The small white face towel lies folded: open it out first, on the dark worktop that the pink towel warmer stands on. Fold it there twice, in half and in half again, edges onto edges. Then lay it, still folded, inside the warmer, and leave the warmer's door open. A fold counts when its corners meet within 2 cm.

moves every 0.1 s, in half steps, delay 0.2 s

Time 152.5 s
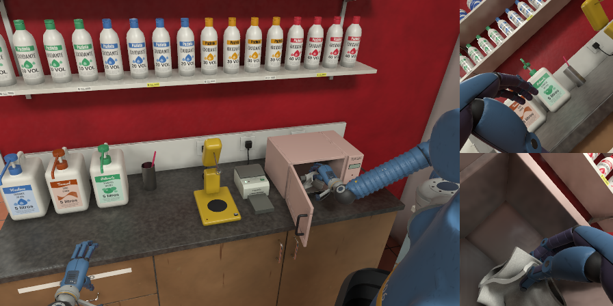C530 R609716582480563575483423561008t513532644i523554643m506555643r489547638e720625515 L394721446495565576504576436116t515527639i523389642m506389642r490388637e485713310

R493504529496500500500
R490502531496500499500
R492502531496500499500
R492500531496500499500
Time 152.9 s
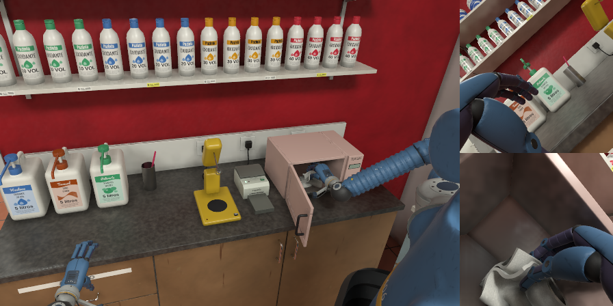C530 R607718588480566572482425564008t513532644i523554643m506555643r489547638e717625517 L394721446495565576504576436116t515527639i523389642m506389642r490388637e485713310

R492500531496500499500
R491502529496500499500
R494502528496500499500
R494500521
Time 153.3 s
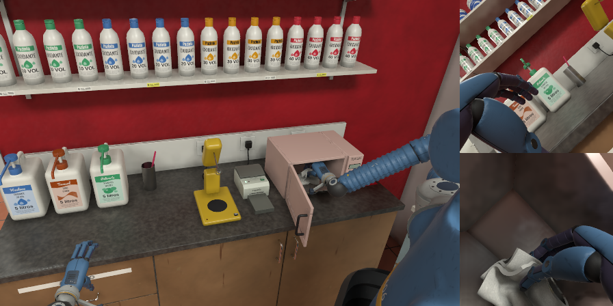C530 R605720595481568571481427566008t513532644i523554643m506555643r489547638e715626519 L394721446495565576504576436116t515527639i523389642m506389642r490388637e485713310

R497496514
R499496504
hold
hold
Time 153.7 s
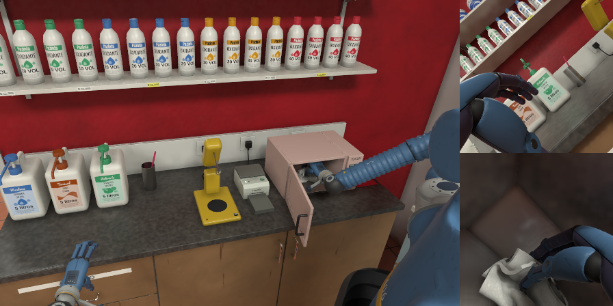C530 R604721599481569570481428567008t513532644i523554643m506555643r489547638e713626520 L394721446495565576504576436116t515527639i523389642m506389642r490388637e485713310

hold
R502494490
R505492481502500501500
R509488467504500501500e507502492
R512486458506500502500e513504490
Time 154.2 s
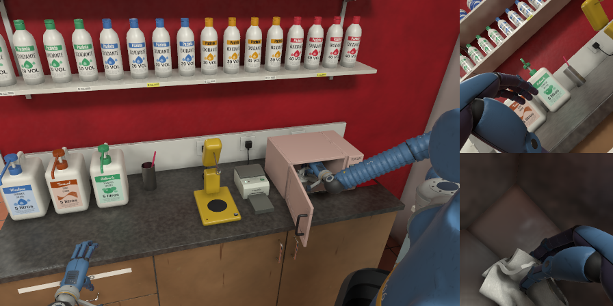C530 R604721598481569570481428567008t513532644i523554643m506555643r489547638e714626519 L394721446495565576504576436116t515527639i523389642m506389642r490388637e485713310

R515486450507500503500
R514486448507500503500
R515484446506500502500
R515480446504502501500
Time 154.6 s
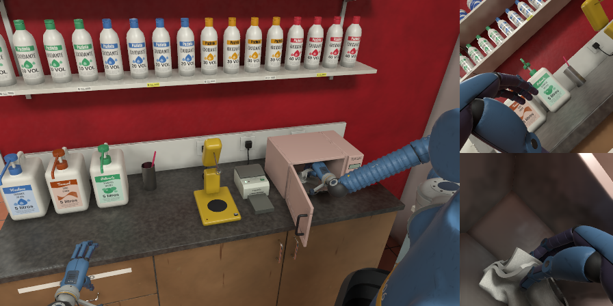C530 R607719590480566573482425563008t513532644i523554643m506555643r489547638e718626516 L394721446495565576504576436116t515527639i523389642m506389642r490388637e485713310

R515478444504500500500
R516476442
R518472443498496499500
R517470446493490497500
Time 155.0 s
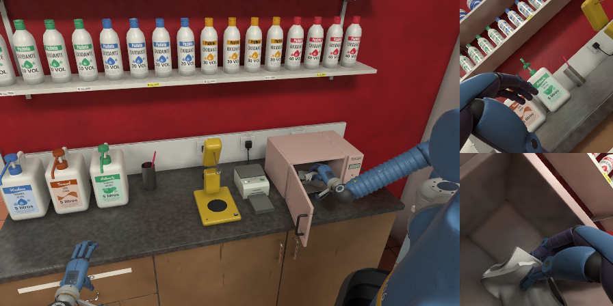C530 R610715579480563575483423561008t513532644i523554643m506555643r489547638e723624513 L394721446495565576504576436116t515527639i523389642m506389642r490388637e485713310

R520468450485482494500e561476442
R521468450478476491500e574468426
R523466451474472490500
R523470453472472489500
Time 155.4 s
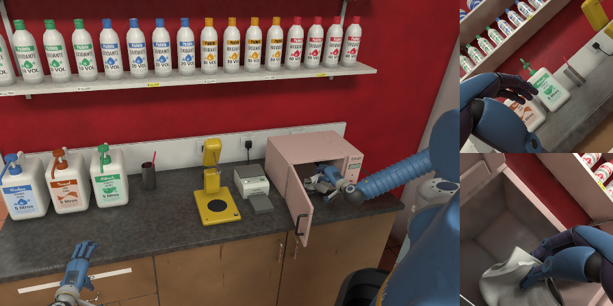C530 R613710568476569568475428565008t513532644i523554643m506555643r489547638e735619501 L394721446495565576504576436116t515527639i523389642m506389642r490388637e485713310

R521472463476470489500
R517480472482466486500
R514488480484464485500
R515490484484464485500
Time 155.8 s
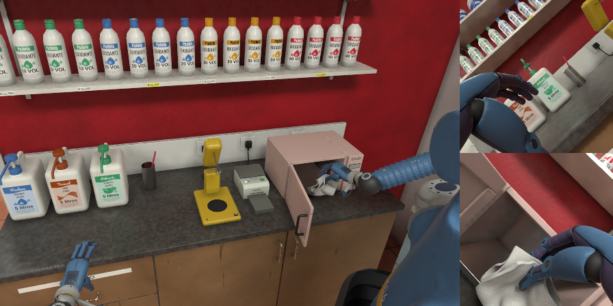C530 R617705558470582549455443568008t514531644i523554643m506555643r489547638e745608488 L394721445495564576504576436116t515527639i523389642m506389642r490388637e484714310

R515492484486464486500
R515492482486464486500
R515492484486466486500
R513492484486466486500
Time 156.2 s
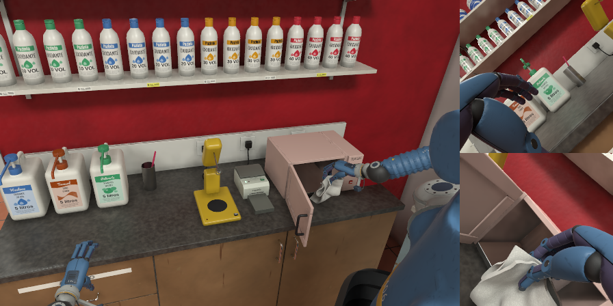C530 R620705554469589533433455559008t515531644i523554643m506555643r489547638e746599483 L394721446495565576504576436116t515527639i523389642m506389642r490388637e484714310

R512494485487466484500
R511496487487464484500
R510498487489464485500
R510498485491466486500
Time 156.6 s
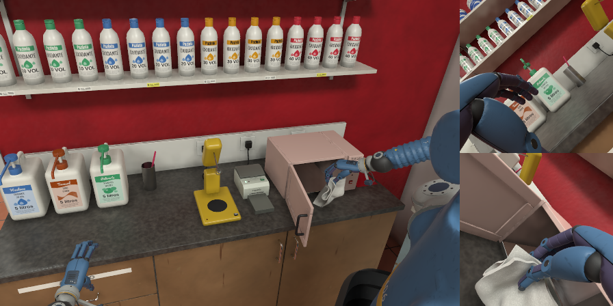C530 R623705551474595517415469543008t515531644i523554643m506554643r489547638e743589484 L394721446495565576504576436116t515527639i523389642m506389642r490388637e484714310

R510498485494466483500
R509500482496464481500
R508502484499464480500e471482530
R508504484499464480500
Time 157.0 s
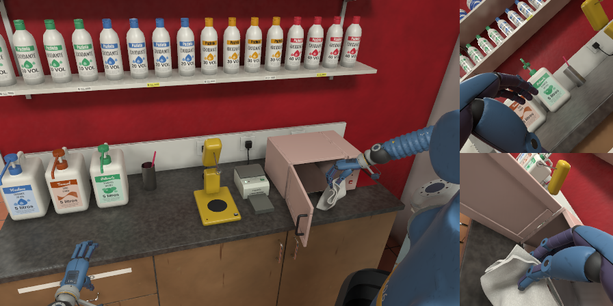C530 R626705547482598506404482522008t516531644i523554643m506554642r489547638e738583488 L394721446495565576504576436116t515527639i523389642m506389642r490388637e484714310

R508506486498466482500
R506508485498466482500
R506506485498466482500
R506504485498468482500
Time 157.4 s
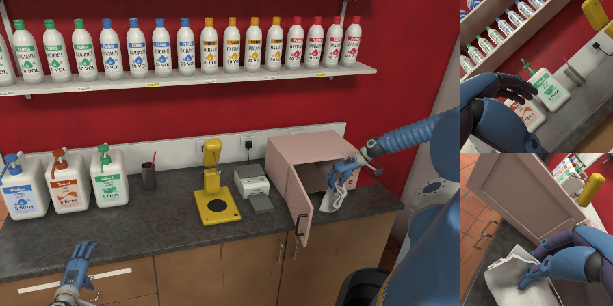C530 R628707545495600502400495497008t516531644i523554643m506554642r489547638e732580493 L394721446495565576504576436116t515527639i523389642m506389642r490388637e485713310

R505502487499474485500
R504500491500482489500
hold
hold
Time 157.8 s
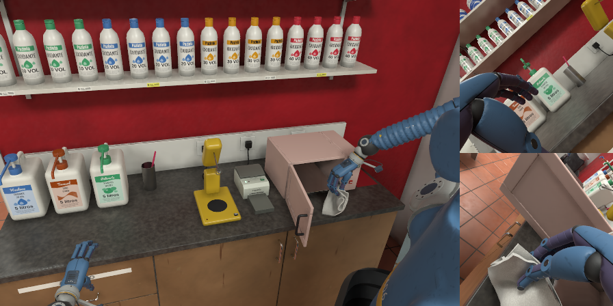C530 R629709542506600502403506476008t517531644i523554643m506553642r489547638e727578497 L394721446495565576504576436116t515527639i523389642m506389642r490388637e485713310

hold
hold
R499496497500498500500
hold
R499496497
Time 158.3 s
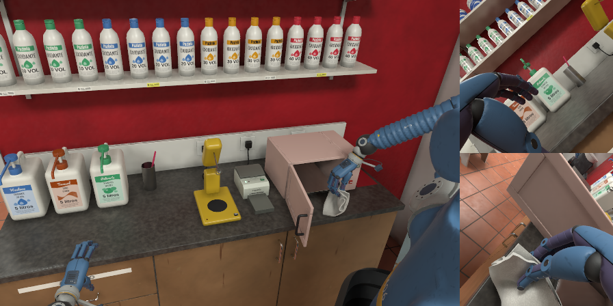C530 R630709542507600502404507474008t517531644i523554643m506553642r489547638e727578498 L394721446495565576504576436116t515527639i523389642m506389642r490388637e485713310

hold
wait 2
R503500497
R506504496499500502500
R510508495499500504500
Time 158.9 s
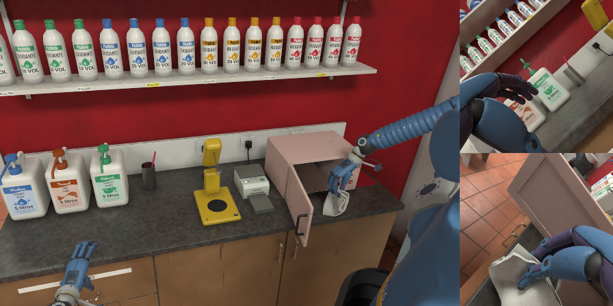C530 R629709542507600502404507473008t517531644i523554643m506553642r489547638e727578498 L394721446495565576504576436116t515527639i523389642m506389642r490388637e485713310

R513514494500500506500
R515516495500500506500
R515516495498500506500
R512512496498500506500
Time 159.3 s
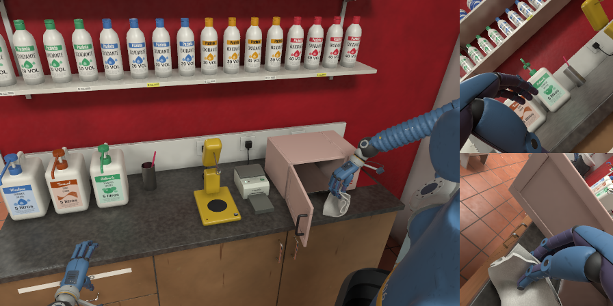C530 R631712542503600501404504473008t517531644i523554643m506553642r489547638e728580497 L394721446495565576504576436116t515527639i523389642m506389642r490388637e485713310

R508506497
R503500497
R501498496
hold
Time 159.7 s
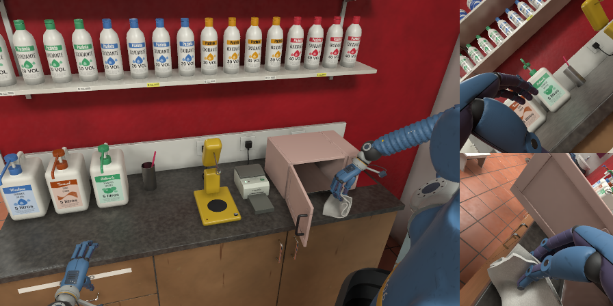C530 R633715541500600500404500473008t517531644i523554643m506553642r489547638e731584496 L394721446495565576504576436116t515527639i523389642m506389642r490388637e485713310

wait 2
R499498497
R497502497501500498500
R495508496502500494500e488506515
R491512495503500493500
R486512492504498491500
